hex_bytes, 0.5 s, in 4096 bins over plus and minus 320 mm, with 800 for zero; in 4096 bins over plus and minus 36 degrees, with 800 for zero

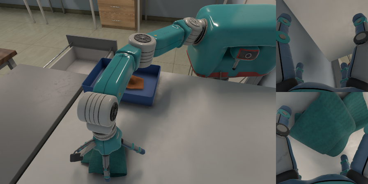R -84 480 221, 1 100 0, 3 0 100, 126, tips 0 -72 123, 96 0 108, 0 73 123, -96 0 108. L 590 286 270, 0 100 0, -100 0 -3, 126, tips 0 73 123, 73 0 123, 0 -73 123, -73 0 123. Camera 1322, 0 70 71, 100 0 0

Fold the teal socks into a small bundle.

80180486B8008008000008008178008008008008007EB804800800800800800800800800800000800800800800800800800800800800800800
